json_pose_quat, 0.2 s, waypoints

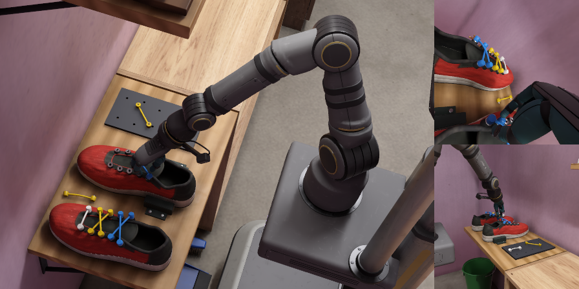R 467 112 110, 6 -7 -100, 77 63 1, 8, tips 13 25 104, 12 54 106, 6 37 62. Base. Camera 217 901 1515, 7 -54 -84, -95 -30 11
{"arm": {"position": [0.467, 0.112, 0.110], "rotation": [0.044, 0.428, 0.902, -0.018], "gripper": 0.008, "thumb": [0.013, 0.025, 0.104], "index": [0.012, 0.054, 0.106], "middle": [0.006, 0.037, 0.062]}, "base": [0.000, 0.000, 0.000]}

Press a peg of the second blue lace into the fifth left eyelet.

{"arm": {"position": [0.467, 0.112, 0.111], "gripper": 0.007, "thumb": [0.013, 0.026, 0.105], "index": [0.013, 0.054, 0.105]}}
